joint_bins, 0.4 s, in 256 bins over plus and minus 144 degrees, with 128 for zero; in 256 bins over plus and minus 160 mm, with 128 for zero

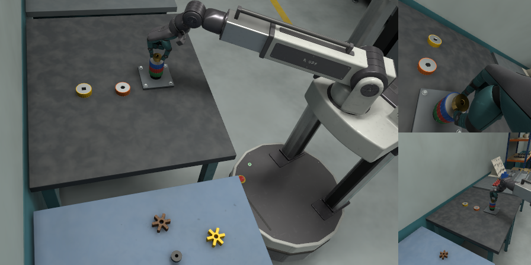R joints 45 94 123 -2 -58 3, 562 -491 110, -1 1 -100, 68 -74 -1, 10, tips 13 25 122, 16 66 123, 7 33 80, -8 30 73, -17 31 63. Torso joints 615. Base. Camera 1112 387 1015, -43 -44 -78, -83 54 15

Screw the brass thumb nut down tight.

122 128 162 104 110 178 0 129 128 128 128 128 128 128 127 124 128 127 124 128 128 126 128 128 128 128
